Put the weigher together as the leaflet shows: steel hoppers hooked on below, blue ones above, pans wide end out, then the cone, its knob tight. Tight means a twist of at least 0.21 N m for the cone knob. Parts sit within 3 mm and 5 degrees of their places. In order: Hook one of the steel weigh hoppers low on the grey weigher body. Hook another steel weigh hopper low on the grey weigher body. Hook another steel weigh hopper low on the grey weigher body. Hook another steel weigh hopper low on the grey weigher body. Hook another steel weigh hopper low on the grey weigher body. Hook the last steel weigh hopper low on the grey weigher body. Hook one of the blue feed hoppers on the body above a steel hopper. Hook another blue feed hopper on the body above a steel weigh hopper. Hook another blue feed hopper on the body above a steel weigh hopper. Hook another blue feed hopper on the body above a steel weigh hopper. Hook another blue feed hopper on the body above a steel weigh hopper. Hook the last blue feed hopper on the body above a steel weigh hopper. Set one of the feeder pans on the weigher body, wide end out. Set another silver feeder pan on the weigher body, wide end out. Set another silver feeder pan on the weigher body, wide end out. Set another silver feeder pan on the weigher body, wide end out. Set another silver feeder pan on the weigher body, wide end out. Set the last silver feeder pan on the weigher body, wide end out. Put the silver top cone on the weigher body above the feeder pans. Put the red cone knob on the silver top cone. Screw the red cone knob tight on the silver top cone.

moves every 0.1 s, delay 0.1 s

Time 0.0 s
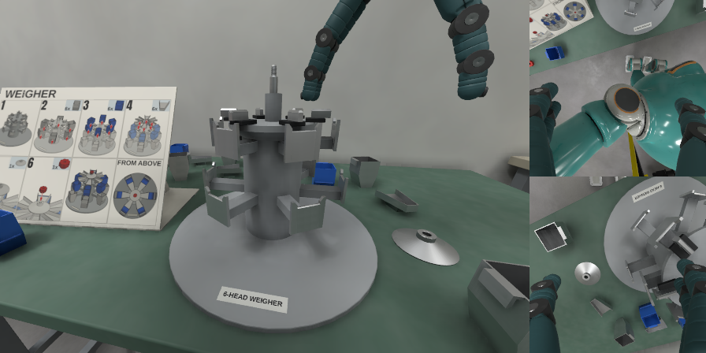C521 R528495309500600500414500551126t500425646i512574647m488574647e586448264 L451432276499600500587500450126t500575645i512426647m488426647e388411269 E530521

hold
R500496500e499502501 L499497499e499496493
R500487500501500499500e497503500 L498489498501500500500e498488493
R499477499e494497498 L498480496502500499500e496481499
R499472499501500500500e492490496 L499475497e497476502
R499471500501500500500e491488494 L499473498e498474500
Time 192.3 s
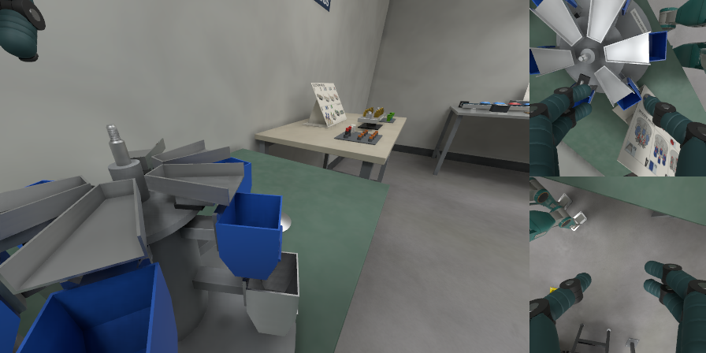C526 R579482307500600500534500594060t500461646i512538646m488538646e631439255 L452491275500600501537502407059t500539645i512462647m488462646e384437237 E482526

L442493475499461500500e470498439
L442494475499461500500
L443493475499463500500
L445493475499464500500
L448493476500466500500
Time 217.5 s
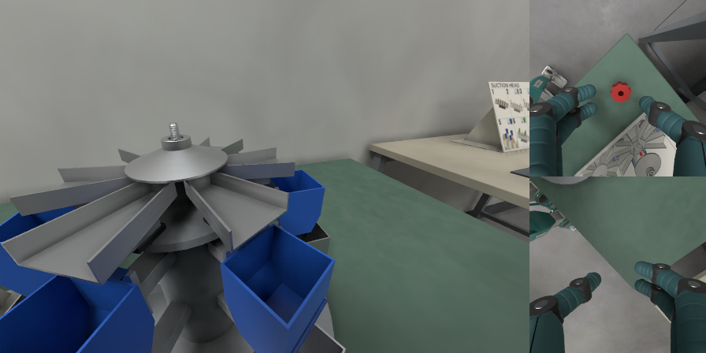C526 R580481306499600500534500594037t500472646i512527647m488527647e631439254 L344562212500600500411500546048t500533646i512468647m488469647e372447171 E482526

L500501500500499500500t500497500i500504500m500504500
L500510503500492500500t500495500i500505500m500506500
L499520506501485500500t500495500i500505500
L499526506501486500500t500495500i500506500m500506500
L500526503500490500500t500495500i500506500m500506500
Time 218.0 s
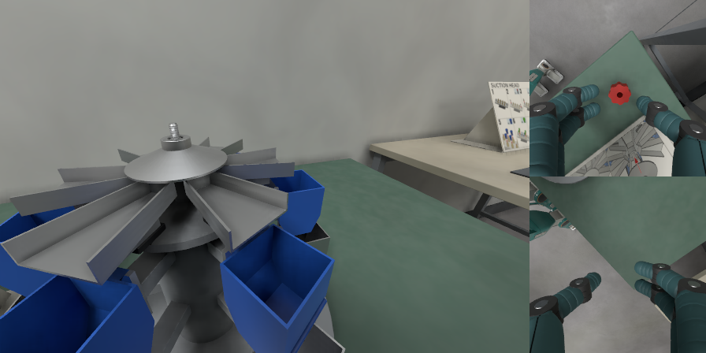C526 R580481306500600500534500594037t500472646i512527647m488527647e631439254 L344567214500600500405500532039t500529646i512472647m488474647e369451177 E482526

L500516501500495500500t500495500i500506500m500506500
Lt500495500i500506500m500506500
L500500500t500495500i500506500m500506500
Lt500498500i500506500m500506500
Lt500500499i500506500m500501500
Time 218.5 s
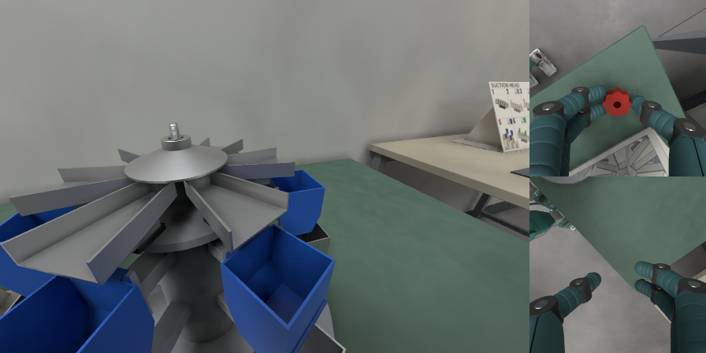C526 R580481306500600500534500594037t500472646i512527647m488527647e631439254 L344573214500600500403500526025t500523646i512481647m488481647e368453179 E482526

Lt500493498i500504499m500506498
Lt500479492i500513495m500515494
Lt500468485i500521490m500523489
Lt500474488i500518492m500520491
Lt500475489m500521491
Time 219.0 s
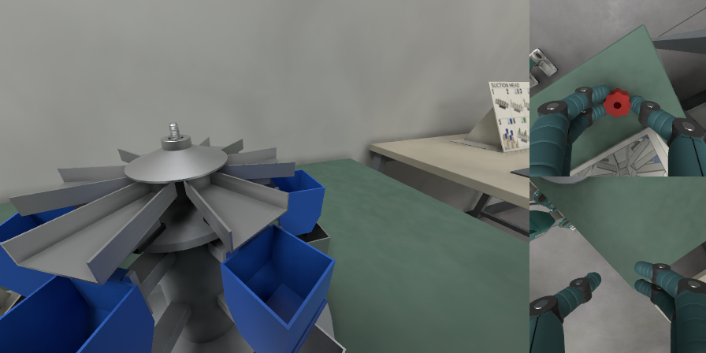C526 R580481306500600500534500594037t500472646i512527647m488527647e631439254 L344573214500600500403500526020t500520645i512485646m488481647e368453179 E482526

Lt500477490i500515494m500523491
hold
L500499500
L501488501
L503474501
L508465502500499500500
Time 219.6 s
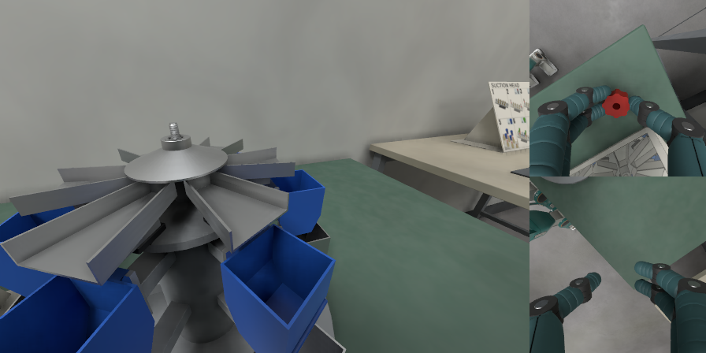C526 R580481306500600500534500594037t500472646i512527647m488527647e631439254 L344569214500600500403500526020t500520645i512485646m488481647e370450176 E482526

L516463504m500523490
R500500500 L526464508500499500500e513488473
L536467511500498499500
L547471515
L553475518500498499500
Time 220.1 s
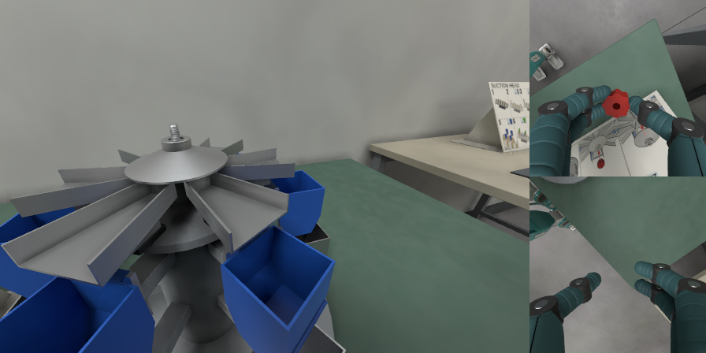C526 R580482306500600500534500594037t500472646i512527647m488527647e631439254 L358550218500600501403500524020t500520645i512484646m488481647e376443163 E482526

L554475523t500474488i500519492m500526489
L554475527500498499500
L552475530500497499500
L551474532t500471485i500521490m500528487
L549474533500498498500t500468483i500523489m500530485
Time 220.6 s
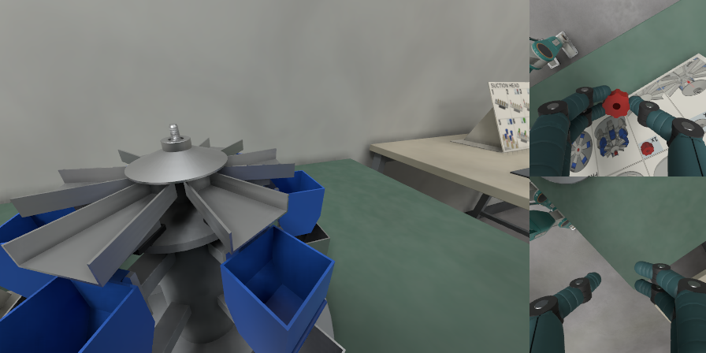C526 R580482306500600500534500594037t500472646i512527647m488527647e631439254 L387536232500600500402500520020t500520645i512484646m488481647e374443168 E482526

L549474535501497498500
L548474536501497499500
L548474536500497499500e490503557
L548473536t500470485i500522490m500529486e496498564
L547473536500498499500t500473487i500519492m500527488e503493565
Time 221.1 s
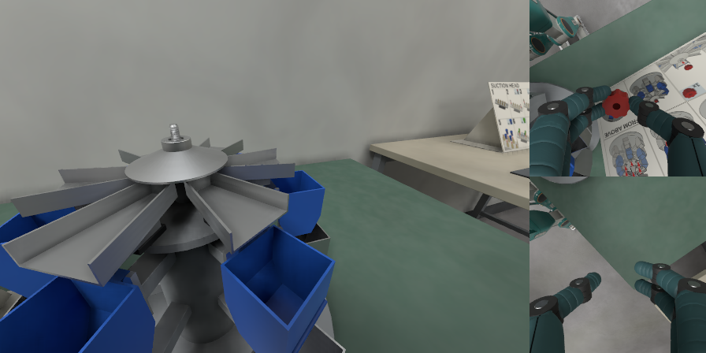C526 R580481306500600500534500594037t500472646i512527647m488527647e631439254 L414521250501600501401501516019t500519645i512485646m488481647e368445197 E482526

L547474536500497499500t500476489i500517493m500524489
L547474537500497499500
L546474536501498499500t500477490i500516493m500523490
L546476535501498499500
L543478533
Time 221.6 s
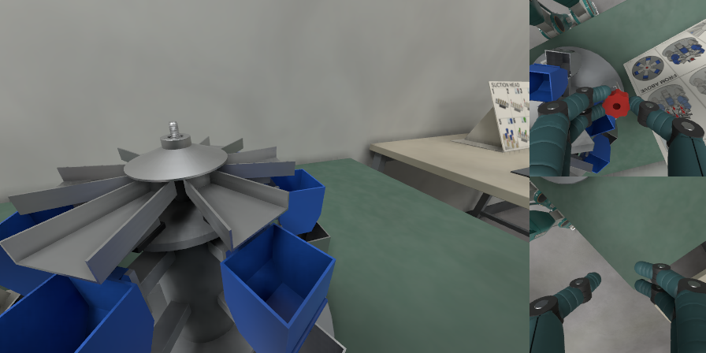C526 R580481306500600500534500594037t500472646i512527647m488527647e631439254 L439506270501600501401501512020t500520645i512485646m488481647e378440231 E482526

L541479531500498500500e532487542
L539482529e532488536
L536484527501499499500e532491531
L534488524501499499500
L532491522
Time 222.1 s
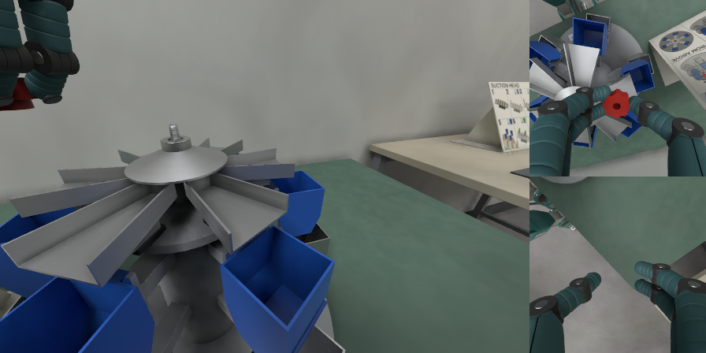C526 R580482306500600500534500594037t500472646i512527647m488527647e631439254 L461497286502600501400502509020t500520645i512485646m488481647e396435251 E482526

L529496520501499500500
L526502517
L520510512
L513515508
L505512504
